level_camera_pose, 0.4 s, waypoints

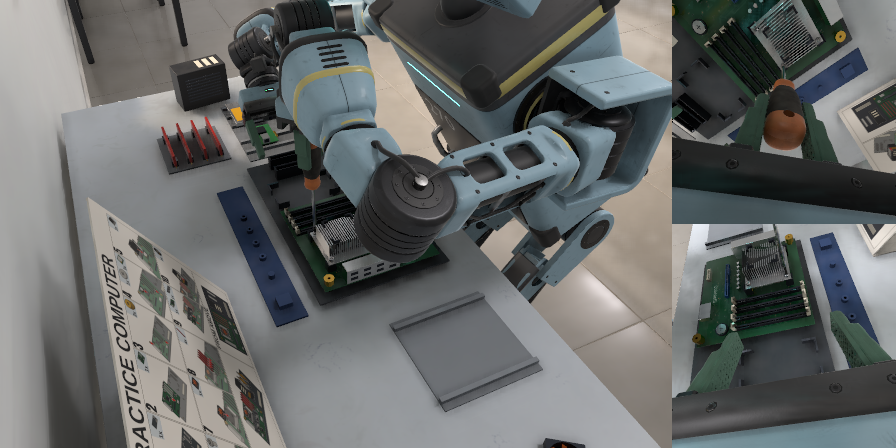R -106 601 904, 33 57 -75, -92 0 -40, 90. L -50 520 752, 0 100 -2, -43 -2 -90, 31. Base. Camera 732, -1 66 75, 100 2 0
R473650476533557425408500460090 L488630438500600498457498410031 B500500500

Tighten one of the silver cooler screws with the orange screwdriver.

L488629438500600498456498410000
